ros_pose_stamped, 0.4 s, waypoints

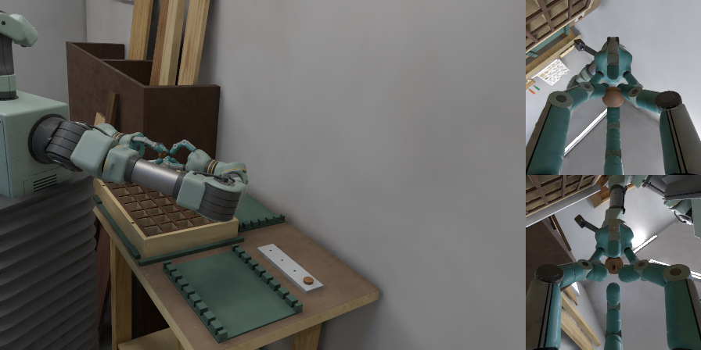R 408 -224 214, 0 100 0, -56 0 83, 15, tips 0 -16 133, 13 8 132, -14 8 133. L 407 -190 216, 0 -100 0, 100 0 8, 23, tips 0 19 147, 18 -10 146, -17 -10 146. Base. Camera -691 -1046 715, 85 38 -37, 44 -89 11
right_pose: {position: {x: 0.4078, y: -0.2239, z: 0.2143}, orientation: {x: -0.208, y: 0.677, z: 0.674, w: 0.209}}
right_gripper: {position: 0.0153}
right_thumb: {thumb_x: 0.0000, thumb_y: -0.0158, thumb_z: 0.1329}
right_index: {index_x: 0.0131, index_y: 0.0078, index_z: 0.1320}
right_middle: {middle_x: -0.0136, middle_y: 0.0083, middle_z: 0.1329}
left_pose: {position: {x: 0.4072, y: -0.1899, z: 0.2160}, orientation: {x: 0.520, y: 0.480, z: -0.480, w: 0.518}}
left_gripper: {position: 0.0229}
left_thumb: {thumb_x: 0.0000, thumb_y: 0.0193, thumb_z: 0.1466}
left_index: {index_x: 0.0175, index_y: -0.0096, index_z: 0.1464}
left_middle: {middle_x: -0.0166, middle_y: -0.0096, middle_z: 0.1461}
base: {forward: 0.0000, left: 0.0000, turn_left: 0.000}

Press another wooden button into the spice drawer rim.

right_pose: {position: {x: 0.4070, y: -0.2453, z: 0.2142}, orientation: {x: -0.209, y: 0.677, z: 0.675, w: 0.209}}
right_gripper: {position: 0.0156}
right_thumb: {thumb_x: 0.0000, thumb_y: -0.0157, thumb_z: 0.1329}
right_index: {index_x: 0.0137, index_y: 0.0085, index_z: 0.1314}
right_middle: {middle_x: -0.0136, middle_y: 0.0081, middle_z: 0.1329}
left_pose: {position: {x: 0.4072, y: -0.1900, z: 0.2160}, orientation: {x: 0.520, y: 0.481, z: -0.480, w: 0.518}}
left_gripper: {position: 0.0082}
left_thumb: {thumb_x: 0.0000, thumb_y: 0.0115, thumb_z: 0.1434}
left_index: {index_x: 0.0080, index_y: -0.0041, index_z: 0.1418}
left_middle: {middle_x: -0.0078, middle_y: -0.0052, middle_z: 0.1420}
